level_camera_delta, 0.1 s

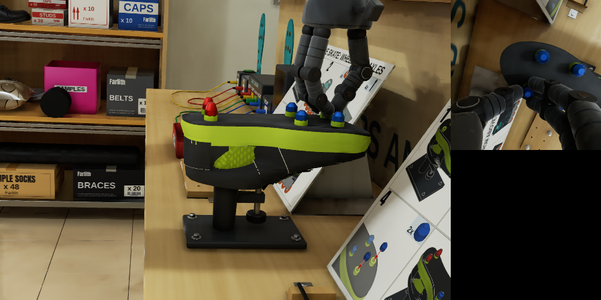R 170 149 885, 1 100 0, -91 1 -42, 5, tips 0 -15 176, 15 12 178, -15 11 178. Base. Camera 359, 2 26 97, 100 -7 0

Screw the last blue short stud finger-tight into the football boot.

R500501499500550501495t500507497i500497499m500495498 B500500500
